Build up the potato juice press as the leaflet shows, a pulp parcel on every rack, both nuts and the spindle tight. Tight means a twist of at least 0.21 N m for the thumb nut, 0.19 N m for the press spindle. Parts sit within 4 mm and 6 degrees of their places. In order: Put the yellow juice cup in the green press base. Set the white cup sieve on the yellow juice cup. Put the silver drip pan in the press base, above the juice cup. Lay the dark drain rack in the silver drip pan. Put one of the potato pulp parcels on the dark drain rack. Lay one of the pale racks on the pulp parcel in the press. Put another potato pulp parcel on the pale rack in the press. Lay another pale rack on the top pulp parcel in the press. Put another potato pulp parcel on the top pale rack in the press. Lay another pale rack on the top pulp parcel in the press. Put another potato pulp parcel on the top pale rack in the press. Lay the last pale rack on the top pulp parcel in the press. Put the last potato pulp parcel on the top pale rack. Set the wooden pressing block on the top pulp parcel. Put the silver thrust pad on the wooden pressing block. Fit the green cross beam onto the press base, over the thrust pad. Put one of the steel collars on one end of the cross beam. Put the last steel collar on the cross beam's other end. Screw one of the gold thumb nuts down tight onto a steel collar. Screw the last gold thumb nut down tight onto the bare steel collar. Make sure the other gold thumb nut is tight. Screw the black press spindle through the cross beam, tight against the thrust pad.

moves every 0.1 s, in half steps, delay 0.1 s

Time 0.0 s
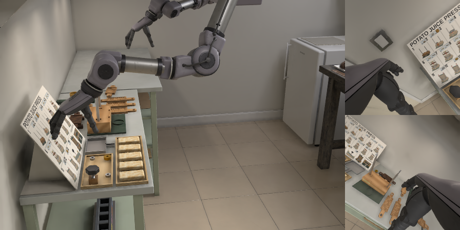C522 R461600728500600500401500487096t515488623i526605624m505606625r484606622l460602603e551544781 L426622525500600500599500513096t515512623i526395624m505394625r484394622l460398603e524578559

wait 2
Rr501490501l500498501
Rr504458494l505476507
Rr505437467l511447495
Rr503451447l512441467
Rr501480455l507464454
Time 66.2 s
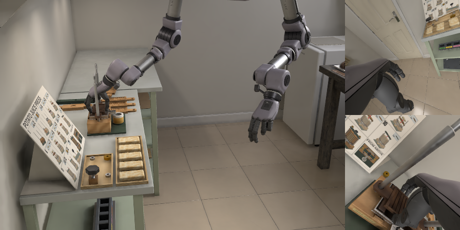C522 R412665683498599517401500487056t515512624i524583625m505583626r488543556l472540551e497590728 L579656584500600500562500579059t515491625i524416625m505416625r489460566l473463560e633582669

Rt500498500i500503500m500503500
Rt500492500i501507500m500507500r500499503l500499502
Rt500492500i501507500m500507500r500498506l501498505
R500500500t500495500m500504500r500497507l501498506
Rt500499500i501506500m500500499r500498506l500499505
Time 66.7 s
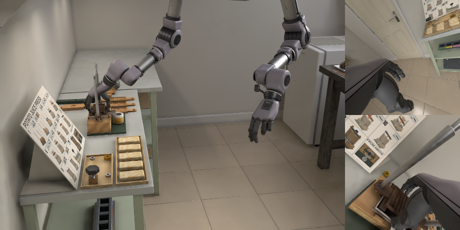C522 R413665683498599517401500487069t515504624i524587625m505590626r488541560l473538554e497590728 L580656584500600500562500579059t515491625i524416625m505416625r489460566l473463560e633582669

Rt500501500m500498500r500499504l500500503
Ri501507500l500500502
Rm500499500
Ri501507499r500500501
R500496500t500502500i500503499m500498500l500500501
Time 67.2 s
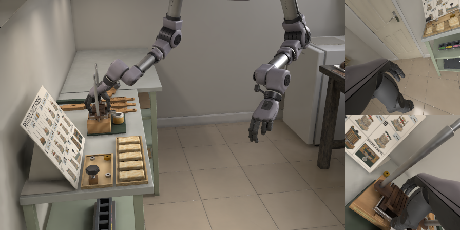C522 R413665683498599516401500487068t515505624i524587626m505588625r489540565l473538559e497590728 L580656584500600500562500579059t515491625i524416625m505416625r489460566l473463560e633582669

R507472500t500505500i500498500m500496500
R521448502i500498500m500498500
R556446505500496500500t501514500i499492500m500494499r500501498l500500498
R585460504499492498500t501523497i499487499m500489498r500500497
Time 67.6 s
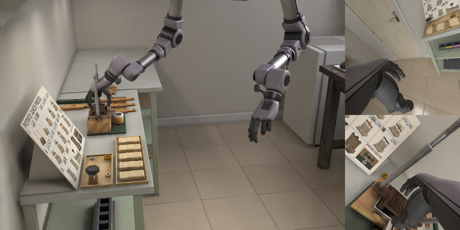C522 R416658683498599516401500487062t515510624i524587625m505585625r489540566l473538560e499590731 L579656584500600500562500579059t515491625i524416625m505416625r489460566l473463560e633582669

R587480490499480496500t500498500i500499500m500499500r500500501l500500501
R565494474499468496500t500491501i500502500m500502501l500500501
R541504464498462497500t500487501i500505500m500506501r500500502l500500501
R527512462496462495500t500495500i500502500
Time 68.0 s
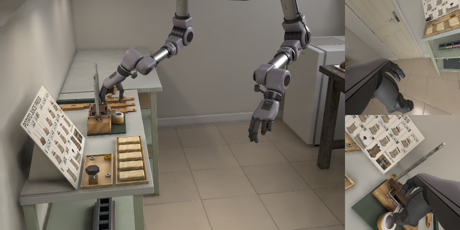C522 R431654680497599515405501470054t515513625i524582625m505582625r489540566l473538559e512589736 L580656584500600500562500579059t515491625i524416625m505416625r489460566l473463560e633582669

R521514462496462495500
R520512460496462495500
R520512460496462495500
R518514461496462495500
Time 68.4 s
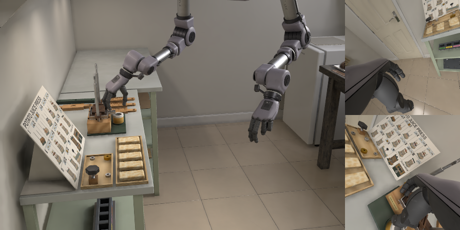C522 R436656672496599512416503445059t515510624i524584625m505584625r489540566l473538559e515590735 L579656584500600500562500579059t515491625i524416625m505416625r489460566l473463560e633582669

R517514460495462496500
R518512461495462496500
R518512461498462497500
R518512461498462497500
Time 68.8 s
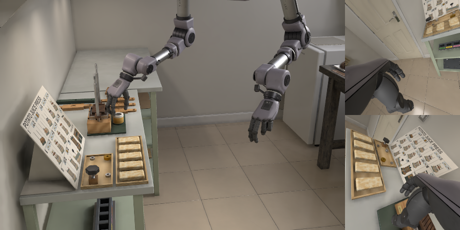C522 R440659664495600509435503424059t515510624i524584625m505584625r489540566l473538559e514590732 L579656584500600500562500579059t515491625i524416625m505416625r489460566l473463560e633582669

R517512460496462495500
R517512462496462495500
R516512461496460495500
R518514461496462495500
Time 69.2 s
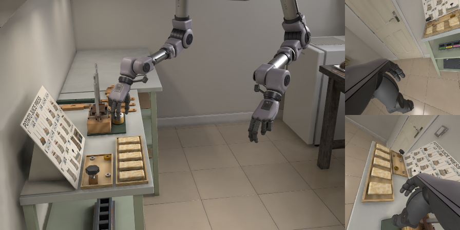C522 R443662655496600505458503409059t515510624i524584625m505584625r489540566l473538559e511591728 L579656584500600500562500579059t515491625i524416625m505416625r489460566l473463560e633582669

R518512461496462495500
R518512461498462497500
R516512461498462497500
R517512462496462495500
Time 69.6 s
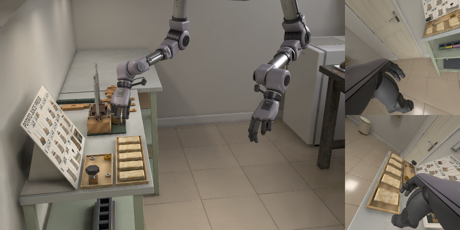C522 R447665647497600503485502401059t515510624i524584625m505584625r489540566l473538559e507592722 L579656584500600500562500579059t515491625i524416625m505416625r489460566l473463560e633582669

R517512462496462495500
R516510465496466495500
R512508473498476497500
R508506484499484498500
